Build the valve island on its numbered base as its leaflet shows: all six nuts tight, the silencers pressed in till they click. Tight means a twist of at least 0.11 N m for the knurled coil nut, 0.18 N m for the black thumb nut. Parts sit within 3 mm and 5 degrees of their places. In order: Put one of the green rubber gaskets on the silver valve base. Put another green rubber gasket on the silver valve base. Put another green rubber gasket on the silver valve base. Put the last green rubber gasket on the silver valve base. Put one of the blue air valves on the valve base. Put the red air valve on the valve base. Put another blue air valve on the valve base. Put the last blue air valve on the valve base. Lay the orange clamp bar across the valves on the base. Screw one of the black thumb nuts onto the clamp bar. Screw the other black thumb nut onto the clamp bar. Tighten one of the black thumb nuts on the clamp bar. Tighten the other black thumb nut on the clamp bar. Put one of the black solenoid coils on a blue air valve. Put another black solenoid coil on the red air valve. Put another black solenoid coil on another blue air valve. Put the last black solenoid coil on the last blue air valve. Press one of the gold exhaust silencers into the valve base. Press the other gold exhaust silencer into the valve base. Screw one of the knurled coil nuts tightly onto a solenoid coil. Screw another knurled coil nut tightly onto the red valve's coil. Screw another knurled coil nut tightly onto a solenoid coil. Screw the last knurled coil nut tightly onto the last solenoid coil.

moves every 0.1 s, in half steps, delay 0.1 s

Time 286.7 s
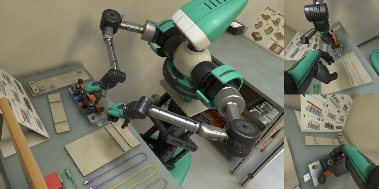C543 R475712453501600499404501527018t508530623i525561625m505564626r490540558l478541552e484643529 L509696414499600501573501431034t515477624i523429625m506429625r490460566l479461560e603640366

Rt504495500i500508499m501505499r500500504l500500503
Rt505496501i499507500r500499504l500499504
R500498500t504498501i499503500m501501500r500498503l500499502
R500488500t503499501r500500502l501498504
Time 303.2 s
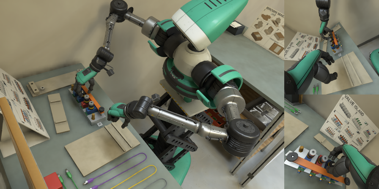C543 R464712469501600501415501447027t515526624i524567625m506568625r490540566l479539560e492644566 L509696414499600501573501431034t515477624i523429625m506429625r490460566l479461560e603640366

hold
R506500473
R513500448
R530500441
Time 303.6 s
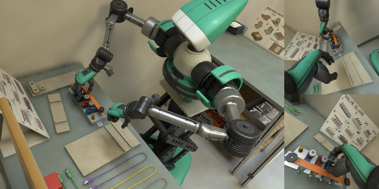C543 R465712466501600500415501447027t515526624i524567625m506568625r490540566l479539560e489644561 L509695415499600501573501431034t515477624i523429625m506429625r490460566l479461560e603640366

R544498456
R536498489
R517500525e509498525
R489500550e517500549
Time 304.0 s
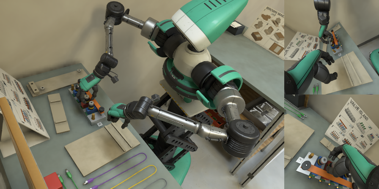C543 R471712460501600501415501447027t515525624i524567625m506568625r490540566l479539560e488643558 L509696414499600501573501431034t515477624i523429625m506429625r490460566l479461560e603640366

R473498557
R466504543
R466500519
R483500481i499496500
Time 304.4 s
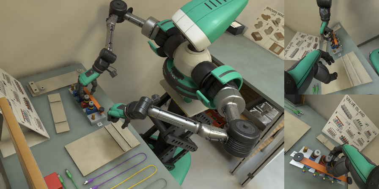C543 R465712469501600500415501447027t515526624i524568625m506568625r490540566l479539560e491644566 L509696414499600501573501431034t515477624i523429625m506429625r490460566l479461560e603640366

R503498449
R529500442i500501500
R542498457i500501500
R535500491e498490489
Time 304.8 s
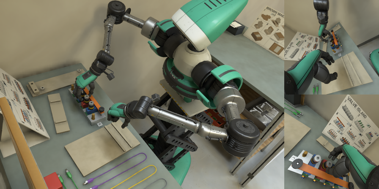C543 R469712459501600501415501447028t515525625i524568625m506568625r490540566l479539560e488643556 L509696414499600501573501431034t515477624i523429625m506429625r490460566l479461560e603640366

R517500525e507498520
R490498549e517502549
R476502557
R468498536
